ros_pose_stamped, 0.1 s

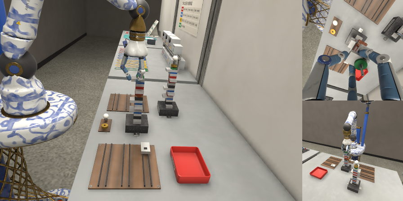R 464 67 241, 0 0 -100, 100 0 0, 33, tips 0 -20 147, 24 13 147, -23 12 147. Base. Camera 441 -706 513, 12 89 -43, 99 -8 10
pose: {position: {x: 0.4639, y: 0.0669, z: 0.2414}, orientation: {x: 0.706, y: 0.708, z: 0.002, w: 0.001}}
gripper: {position: 0.0331}
thumb: {thumb_x: 0.0000, thumb_y: -0.0201, thumb_z: 0.1474}
index: {index_x: 0.0237, index_y: 0.0132, index_z: 0.1472}
middle: {middle_x: -0.0233, middle_y: 0.0123, middle_z: 0.1474}
base: {forward: 0.0000, left: 0.0000, turn_left: 0.000}

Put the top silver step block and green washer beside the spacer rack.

pose: {position: {x: 0.4654, y: 0.0672, z: 0.2421}, orientation: {x: 0.706, y: 0.708, z: 0.002, w: 0.002}}
gripper: {position: 0.0166}
thumb: {thumb_x: 0.0000, thumb_y: -0.0150, thumb_z: 0.1424}
index: {index_x: 0.0087, index_y: 0.0052, index_z: 0.1402}
middle: {middle_x: -0.0063, middle_y: 0.0043, middle_z: 0.1394}
base: {forward: 0.0002, left: 0.0000, turn_left: 0.000}
